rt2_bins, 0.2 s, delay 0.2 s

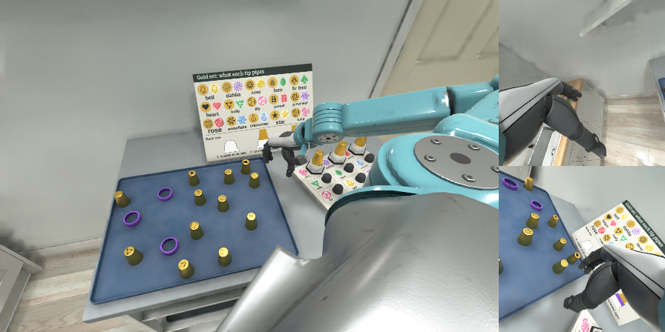R 318 -474 936, 0 -1 -100, 99 -16 0, 64, tips 15 7 125, 21 86 126, 4 86 125. L 520 226 1426, 0 0 -100, -100 0 0, 96, tips 15 12 123, 21 -106 124, 4 -106 125. Base. Head -52 46. Camera 103 -63 1406, 43 -55 -72, -79 -62 0

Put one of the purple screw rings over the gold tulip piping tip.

0 140 162 123 128 127 145 84 128 128 128 128 128 128 128 128 128 128 128 128 128 128 128 0 128 128 128 128 128 128 128 128 128 128 128 128 128 128
